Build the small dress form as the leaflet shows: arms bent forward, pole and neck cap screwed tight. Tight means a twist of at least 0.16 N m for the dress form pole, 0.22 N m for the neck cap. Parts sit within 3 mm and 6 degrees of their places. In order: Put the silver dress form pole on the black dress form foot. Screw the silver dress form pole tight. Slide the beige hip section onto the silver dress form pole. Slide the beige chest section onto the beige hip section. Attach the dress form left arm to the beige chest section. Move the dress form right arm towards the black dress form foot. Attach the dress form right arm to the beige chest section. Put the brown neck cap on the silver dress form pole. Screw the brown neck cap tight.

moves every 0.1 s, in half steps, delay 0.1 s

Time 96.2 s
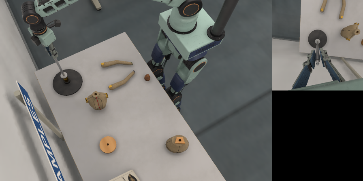C564 R398756422500600500579500438018e480665445

hold
hold
R500500500500500500482
hold
hold
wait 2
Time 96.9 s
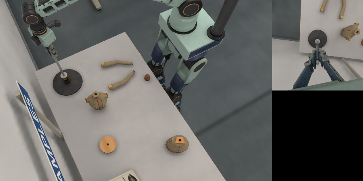C564 R398756422500600500579500439010e480665445

hold
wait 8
R500500500500506500500
R500500500500514500500
R500500500500520500500
R500500500500522500500
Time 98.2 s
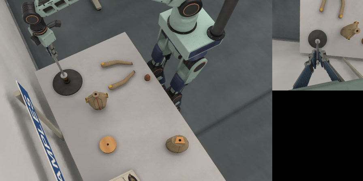C564 R398756422500600500576500435010e480665445

R500500500500522500500
R500500500500496500500
hold
hold
hold
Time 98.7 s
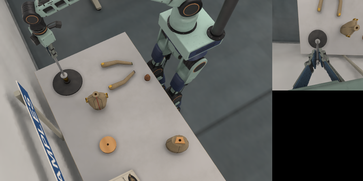C564 R398756422500600500572500431010e480664445

hold
R500500500500500500514
R500500500500500500507
hold
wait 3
R507474505500500500540
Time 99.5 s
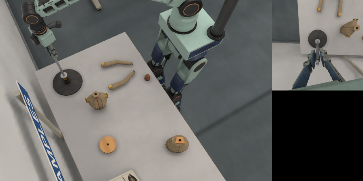C564 R398756422500600500572500431017e480664445

R510446510500500500540
R513432513500500500540
R513436513500500500540
R512438511500500500533
R514442511
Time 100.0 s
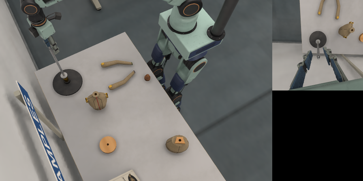C564 R400743424500600500572500431051e484657446

R509464508
R503488503
hold
hold
hold
